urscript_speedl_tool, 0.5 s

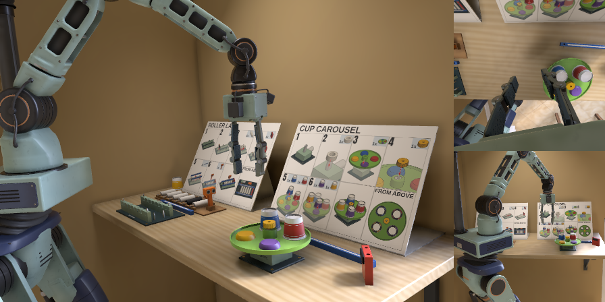R 42 184 992, -1 100 1, 79 1 -61, 55. Base. Camera 1171, -1 14 99, 100 7 0

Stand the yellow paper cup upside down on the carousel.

speedl(in_tool([0.134, -0.239, 0.022, 0.04, 0.03, -0.40]), a=5)
rq_move(153)
set_base([0.000, 0.000, 0.000])
